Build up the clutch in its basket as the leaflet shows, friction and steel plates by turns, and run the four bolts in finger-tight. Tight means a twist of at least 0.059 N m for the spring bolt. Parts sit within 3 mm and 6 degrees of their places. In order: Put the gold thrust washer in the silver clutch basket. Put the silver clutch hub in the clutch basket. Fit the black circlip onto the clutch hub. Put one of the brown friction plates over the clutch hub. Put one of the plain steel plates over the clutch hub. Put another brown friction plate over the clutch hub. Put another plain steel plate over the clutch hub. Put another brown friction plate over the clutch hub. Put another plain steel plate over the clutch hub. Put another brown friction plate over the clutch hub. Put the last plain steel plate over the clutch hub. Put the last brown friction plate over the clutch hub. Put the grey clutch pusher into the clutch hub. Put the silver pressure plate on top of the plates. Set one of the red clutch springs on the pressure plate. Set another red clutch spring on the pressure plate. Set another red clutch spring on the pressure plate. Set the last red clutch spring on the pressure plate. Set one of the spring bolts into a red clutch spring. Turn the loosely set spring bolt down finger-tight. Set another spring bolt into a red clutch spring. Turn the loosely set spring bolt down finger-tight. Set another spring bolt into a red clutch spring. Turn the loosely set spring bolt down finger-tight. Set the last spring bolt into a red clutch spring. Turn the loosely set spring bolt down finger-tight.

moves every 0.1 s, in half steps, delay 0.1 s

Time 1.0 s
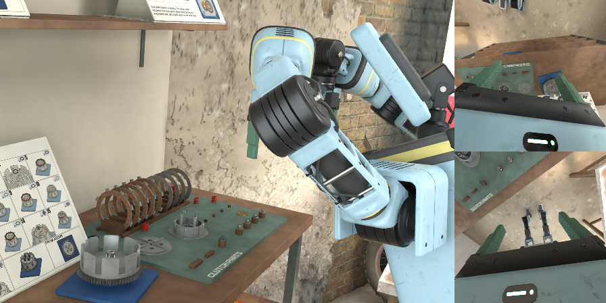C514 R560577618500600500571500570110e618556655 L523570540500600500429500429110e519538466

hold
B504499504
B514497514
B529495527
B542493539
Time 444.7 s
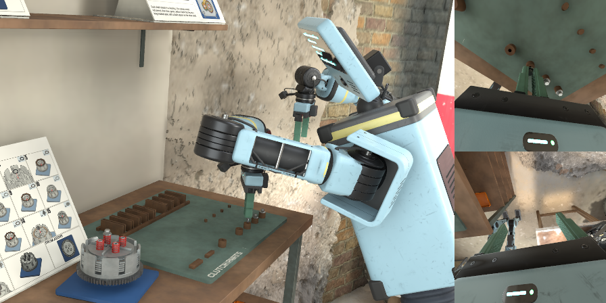C514 R572606750500600500537501593100e644573767 L523639637500600500494500600009e497571566

L484464482500486500500
L477460470500480500500
L469458459500472500500
L463458453500468500500
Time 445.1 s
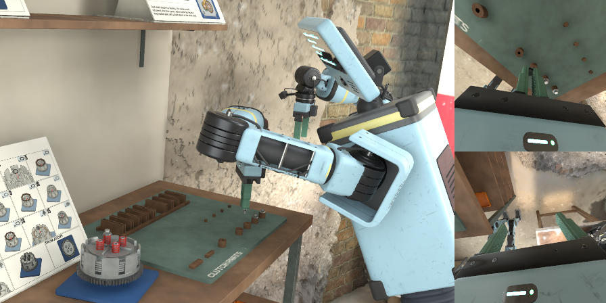C514 R572606750500600499537501593100e644573767 L519631632500600500482500598009e498568560

L461458449500466500500
L461458449498466500500e521486438
L461464449498466500500
L461470447500464500500
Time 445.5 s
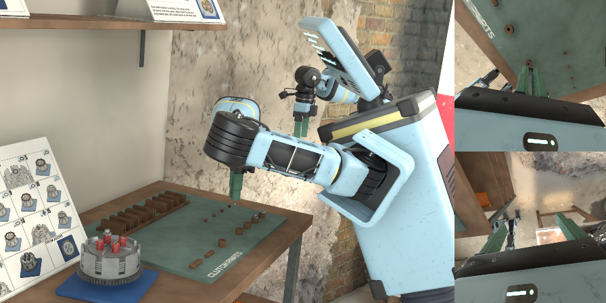C514 R572606750500600500537501593100e644573767 L511621622500600500458500591009e502565546

L461480447500464500500
L459484449500466500500
L459490449498466500500
L459492449498466500500
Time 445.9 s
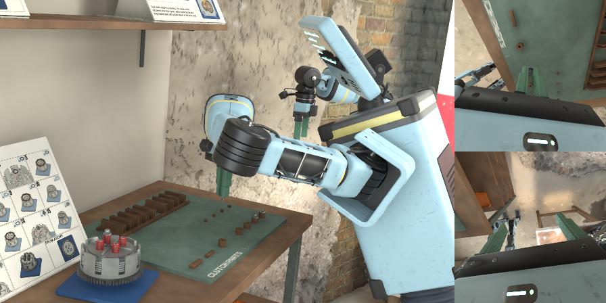C514 R572606750500600499537501593100e644572767 L503617612500600500438500579009e507567535

L461492449500466500500
L463492449500466500500
L461492449498466502500e523506466
L461494449498466502500
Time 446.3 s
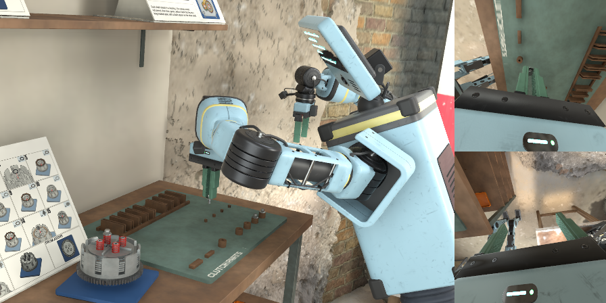C514 R572606750500600500537501593100e644572767 L494615599500600500418500557009e512570526

L461492449500464500500
L461492449500466500500
L461494447500466500500
L461494449500466500500
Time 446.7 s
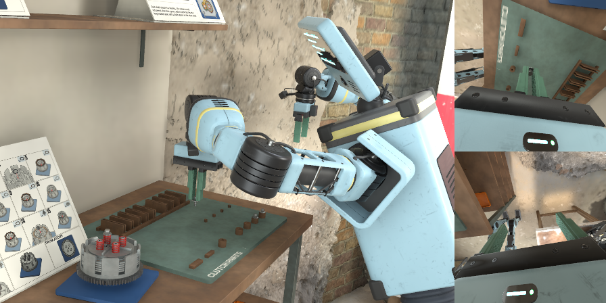C514 R572606750500600500537501593100e644573767 L485614588500600500406500534009e516572520

L461494449498466500500
L461494449498466500500
L461496449500466500500
L461498451500466502500
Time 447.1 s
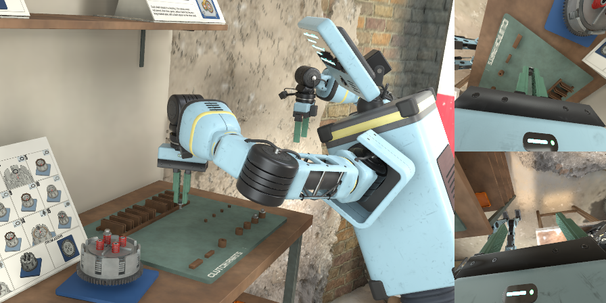C514 R572606750500600499537501593100e644573767 L477613577501600500400501509009e519575516

L463500451498464502500e510500490
L463502451498464500500
L463502453500466500500
L463502451500466500500
